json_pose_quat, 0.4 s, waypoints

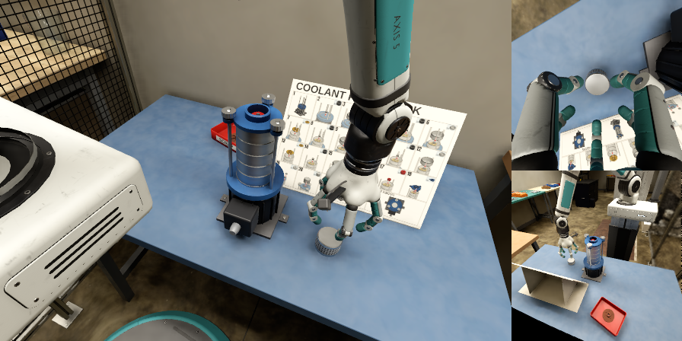R 449 -300 115, -1 1 -100, 95 32 0, 76, tips 0 -46 147, 44 -14 147, 27 37 147, -27 37 147, -44 -14 147. Base. Camera 34 -304 584, 66 33 -68, 48 -88 3
{"arm": {"position": [0.449, -0.300, 0.115], "rotation": [0.004, -0.583, -0.812, -0.001], "gripper": 0.076, "thumb": [0.000, -0.046, 0.147], "index": [0.044, -0.014, 0.147], "middle": [0.027, 0.037, 0.147], "ring": [-0.027, 0.037, 0.147], "little": [-0.044, -0.014, 0.147]}, "base": [0.000, 0.000, 0.000]}

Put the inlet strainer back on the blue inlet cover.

{"arm": {"position": [0.449, -0.299, 0.081], "rotation": [-0.001, -0.497, -0.868, 0.002]}}
